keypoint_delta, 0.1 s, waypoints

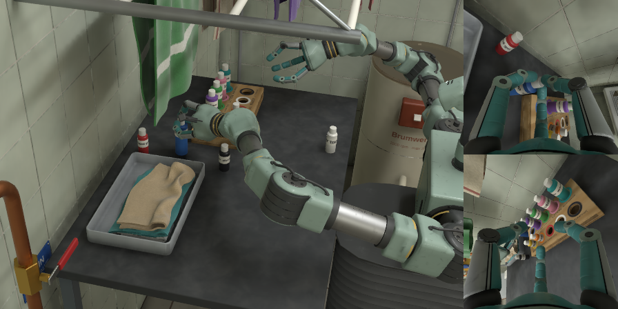R 151 873 1687, -92 39 -2, 39 92 0, 51, tips 0 -33 147, 29 16 147, -29 17 147. L -107 914 1460, -65 34 68, -24 -94 24, 11, tips 0 9 143, 15 -6 145, -15 -6 145. Base. Camera 1027, 2 57 82, 100 -3 0

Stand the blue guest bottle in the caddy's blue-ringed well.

R500500498502504503498496504t500500500i499500500m500500500 L499499499505512499500490505t500497499i489503495m511503495 B500500500
